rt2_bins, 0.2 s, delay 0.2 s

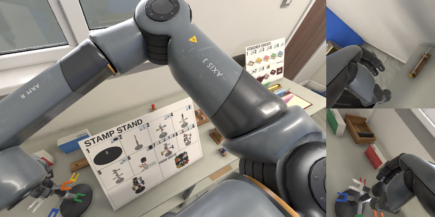R 379 194 206, 1 0 -100, 88 47 1, 41, tips 16 18 123, 26 76 125, 6 76 124, -13 40 67. L 378 445 262, 0 0 -100, 91 -42 0, 42, tips 16 -18 123, 26 -76 124, 6 -76 124, -13 -40 67. Base. Camera 120 -40 622, 61 -35 -72, -49 -87 0

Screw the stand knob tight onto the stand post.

0 128 127 128 128 128 181 146 128 128 128 128 128 128 128 128 128 128 128 128 128 128 128 128 128 128 144 128 128 128 128 128 128 128 128 128 128 128 128 128 128 128
